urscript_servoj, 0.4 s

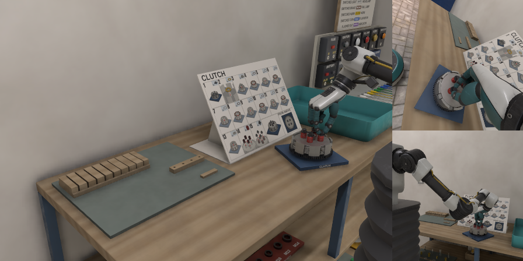R joints 20 39 82 69 -86 -59, 471 -395 100, -1 0 -100, 54 84 -1, 2, tips 15 33 124, 16 57 125, 6 43 74, -10 41 66, -22 40 59. Torso joints 439. Base. Camera -14 593 512, 68 -63 -37, -68 -73 -1
servoj([0.3513, 0.6794, 1.4355, 1.2082, -1.4938, -1.0340])
rq_move(250)
set_thumb([0.015, 0.033, 0.124])
set_index([0.016, 0.057, 0.125])
set_middle([0.006, 0.043, 0.074])
set_ring([-0.010, 0.041, 0.066])
set_little([-0.022, 0.040, 0.059])
set_torso([0.439])
set_base([0.000, 0.000, 0.0000])

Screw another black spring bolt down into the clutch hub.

servoj([0.0886, 0.6552, 1.7582, 0.7267, -1.1628, -0.1032])
rq_move(255)
set_thumb([0.017, 0.048, 0.119])
set_index([0.018, 0.043, 0.120])
set_middle([0.006, 0.044, 0.068])
set_ring([-0.010, 0.041, 0.061])
set_little([-0.020, 0.040, 0.056])
set_base([0.000, 0.000, -0.0001])
